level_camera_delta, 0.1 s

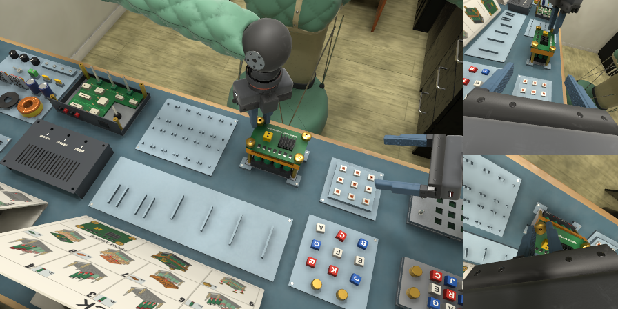R 56 600 453, 1 100 0, 95 -1 32, 21. L 293 562 320, -85 41 34, 38 0 93, 96. Base. Camera 698, -1 86 52, 100 1 0

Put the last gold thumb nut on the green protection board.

R498502500500557501479 L500500500 B500500500
